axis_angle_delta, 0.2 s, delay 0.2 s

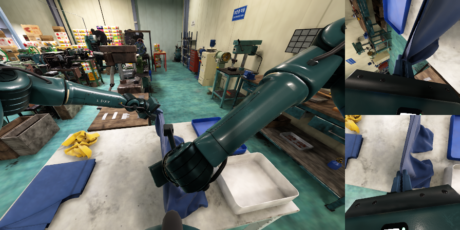R 339 22 301, 52 24 -82, 50 -87 7, 3. L 664 69 300, 61 -50 -62, -11 71 -69, 3. Base. Head 0 34. Camera 118 0 648, 83 0 -56, 0 -100 0

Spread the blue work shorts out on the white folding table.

right position: -1.5 4.9 -4.9; rotation: 0.43 0.85 0.31 4.0; gripper: 0.0
left position: 0.1 5.1 -4.4; rotation: 0.98 -0.12 0.16 1.4; gripper: 0.0
head: 0.1 -0.1
